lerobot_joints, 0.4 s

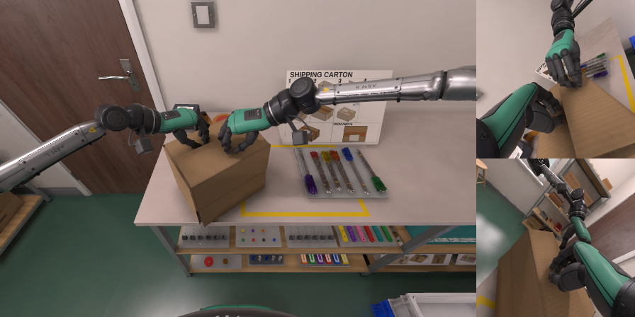R joints 106 36 -121 95 -23 30 100, 472 13 1047, 11 29 -95, -2 96 28, 5, tips 15 38 123, 21 58 125, 4 58 126, -13 59 122, -28 60 110. L joints 46 55 -51 107 -94 39 158, 508 103 1043, 21 -31 -93, -52 77 -37, 7, tips 18 -35 125, 21 -58 125, 4 -58 125, -13 -59 121, -28 -60 109. Torso joints 356. Base. Head 0 45. Camera 92 -1 1414, 69 0 -73, 0 -100 0
{"right_j1.pos": 105.9, "right_j2.pos": 35.6, "right_j3.pos": -120.8, "right_j4.pos": 94.8, "right_j5.pos": -22.9, "right_j6.pos": 29.7, "right_j7.pos": 100.0, "right_grip.pos": 5, "right_thumb_x.pos": 14.9, "right_thumb_y.pos": 37.9, "right_thumb_z.pos": 123.5, "right_index_x.pos": 21.0, "right_index_y.pos": 57.6, "right_index_z.pos": 125.4, "right_middle_x.pos": 4.1, "right_middle_y.pos": 57.8, "right_middle_z.pos": 125.5, "right_ring_x.pos": -12.6, "right_ring_y.pos": 59.0, "right_ring_z.pos": 121.8, "right_little_x.pos": -27.9, "right_little_y.pos": 60.5, "right_little_z.pos": 109.6, "left_j1.pos": 46.3, "left_j2.pos": 55.4, "left_j3.pos": -50.9, "left_j4.pos": 106.7, "left_j5.pos": -94.2, "left_j6.pos": 39.4, "left_j7.pos": 157.6, "left_grip.pos": 8, "left_thumb_x.pos": 18.5, "left_thumb_y.pos": -35.2, "left_thumb_z.pos": 124.6, "left_index_x.pos": 21.3, "left_index_y.pos": -57.7, "left_index_z.pos": 125.4, "left_middle_x.pos": 4.2, "left_middle_y.pos": -57.6, "left_middle_z.pos": 125.0, "left_ring_x.pos": -12.6, "left_ring_y.pos": -58.9, "left_ring_z.pos": 121.2, "left_little_x.pos": -27.6, "left_little_y.pos": -60.1, "left_little_z.pos": 109.2, "t1.pos": 356.2, "forward.pos": 0.0, "left.pos": 0.0, "turn_left.pos": 0.0, "pan.pos": 0.0, "tilt.pos": 45.0}

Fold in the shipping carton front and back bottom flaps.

{"right_j1.pos": 104.9, "right_j2.pos": 35.2, "right_j3.pos": -120.7, "right_j4.pos": 94.2, "right_j5.pos": -22.9, "right_j6.pos": 29.5, "right_j7.pos": 99.5, "right_grip.pos": 11, "right_thumb_x.pos": 14.9, "right_thumb_y.pos": 31.4, "right_thumb_z.pos": 125.7, "right_index_x.pos": 20.9, "right_index_y.pos": 57.2, "right_index_z.pos": 124.8, "right_middle_x.pos": 4.1, "right_middle_y.pos": 57.8, "right_middle_z.pos": 124.9, "right_ring_x.pos": -12.6, "right_ring_y.pos": 58.8, "right_ring_z.pos": 121.7, "right_little_x.pos": -28.0, "right_little_y.pos": 60.4, "right_little_z.pos": 109.7, "left_j1.pos": 41.8, "left_j2.pos": 58.9, "left_j3.pos": -47.5, "left_j4.pos": 107.2, "left_j5.pos": -83.8, "left_j6.pos": 37.5, "left_j7.pos": 146.6, "left_grip.pos": 10, "left_thumb_x.pos": 16.0, "left_thumb_y.pos": -32.5, "left_thumb_z.pos": 125.3, "left_index_x.pos": 21.3, "left_index_y.pos": -57.8, "left_index_z.pos": 125.4, "left_middle_x.pos": 4.3, "left_middle_y.pos": -57.9, "left_middle_z.pos": 125.0, "left_ring_x.pos": -12.5, "left_ring_y.pos": -59.3, "left_ring_z.pos": 122.0, "left_little_x.pos": -27.6, "left_little_y.pos": -60.1, "left_little_z.pos": 109.2, "t1.pos": 355.8, "forward.pos": 0.0, "left.pos": 0.0, "turn_left.pos": 0.0, "pan.pos": 0.0, "tilt.pos": 45.0}
